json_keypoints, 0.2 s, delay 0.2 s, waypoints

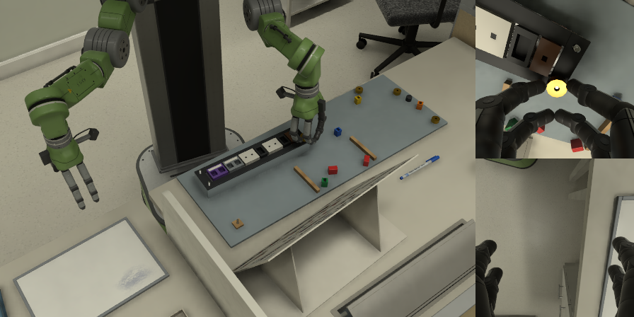R 407 -428 92, 0 0 -100, 97 25 0, 126, tips 18 -74 147, 18 74 147, -18 74 147, -18 -74 147. L 471 190 70, 11 6 -99, -55 84 -1, 22, tips 20 20 146, 18 -18 146, -18 -7 143, -18 8 143. Base. Camera 1370 -360 1129, -63 24 -74, 37 93 -2
{"right": {"points": [406.5, -428.1, 212.1, 336.2, -446.5, 91.9, 477.4, -409.3, 92.3], "thumb": [18.4, -73.8, 146.7], "index": [18.4, 73.7, 146.7], "middle": [-18.4, 73.7, 146.7], "ring": [-18.4, -73.7, 146.7]}, "left": {"points": [457.2, 182.2, 189.2, 459.2, 207.5, 70.0, 482.1, 172.3, 70.3], "thumb": [20.0, 20.0, 146.1], "index": [18.4, -18.0, 145.6], "middle": [-18.4, -7.4, 143.1], "ring": [-18.4, 7.6, 143.3]}, "base": [0.0, 0.0, 0.000]}

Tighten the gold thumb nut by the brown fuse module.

{"right": {"points": [406.7, -428.2, 212.1, 336.6, -447.4, 91.8, 477.4, -408.5, 92.3], "index": [18.4, 73.6, 146.7], "middle": [-18.4, 73.6, 146.7], "ring": [-18.4, -73.6, 146.7]}, "left": {"points": [457.8, 181.7, 189.2, 439.1, 198.5, 70.3, 477.7, 195.5, 70.1], "thumb": [20.0, 18.2, 145.9], "index": [18.4, -16.5, 145.5], "middle": [-18.4, -7.4, 142.7], "ring": [-18.4, 7.5, 142.9]}, "base": [-0.1, 0.3, 0.001]}
